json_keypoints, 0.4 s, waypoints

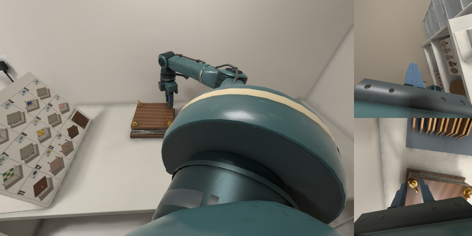R 383 -648 80, -1 -1 -100, -75 66 0, 34. L 429 251 202, 37 -1 -93, -1 -100 0, 0. Base. Head -64 40. Camera 66 -77 521, 33 -69 -64, -90 -43 0
{"right": {"points": [384.0, -647.0, 199.5, 403.3, -665.8, 79.5, 362.9, -630.2, 79.5]}, "left": {"points": [383.7, 251.8, 313.8, 428.5, 241.1, 202.5, 428.6, 261.1, 202.4]}, "base": [0.0, 0.0, 0.000], "head": [-1.122, 0.699]}

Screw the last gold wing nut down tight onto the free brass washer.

{"right": {"points": [383.5, -647.2, 199.6, 406.3, -667.4, 79.7, 359.6, -629.0, 79.6]}, "left": {"points": [383.5, 251.8, 313.9, 428.3, 241.0, 202.7, 428.4, 261.0, 202.6]}}
